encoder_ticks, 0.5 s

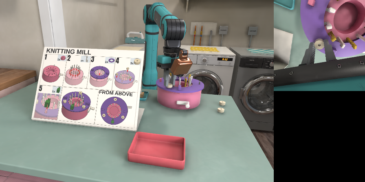R joints -17 0 100 0 79 -18, 629 173 115, 0 0 -100, -57 82 0, 24. Camera 1497 213 399, -92 -20 -35, -21 98 1
1854,2046,3191,2045,2952,1847,24

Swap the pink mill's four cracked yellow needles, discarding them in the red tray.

1855,2046,3190,2047,2952,1072,0
